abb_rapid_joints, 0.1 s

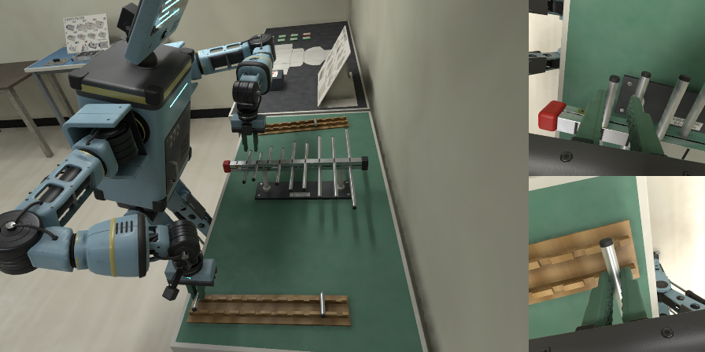R joints 103 101 -108 124 81 -76 -68, 255 -489 54, -8 1 -100, -100 -4 8, 10. L joints 110 20 -95 118 96 -84 8, 327 27 156, -7 -1 -100, 100 0 -7, 24. Torso joints 479. Base. Camera 581 -953 808, -17 77 -61, 98 13 -12
T_ROB_R: MoveAbsJ [103.0,101.3,-108.0,124.2,80.6,-76.4,-68.2], vmax, fine, tool0;
T_ROB_R: g_MoveTo 10.3;
T_ROB_L: MoveAbsJ [110.3,19.8,-95.0,118.4,95.6,-84.1,7.8], vmax, fine, tool0;
T_ROB_L: g_MoveTo 24.5;
Set_torso [478.8];
Set_base [0.0,0.0,0.0];

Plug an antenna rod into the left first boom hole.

T_ROB_R: MoveAbsJ [104.5,97.9,-104.7,128.8,81.9,-81.0,-60.1], vmax, fine, tool0;
T_ROB_R: g_MoveTo 0.0;
T_ROB_L: MoveAbsJ [111.8,27.2,-95.1,119.3,96.8,-84.7,1.7], vmax, fine, tool0;
Set_base [0.0,-0.2,0.0];
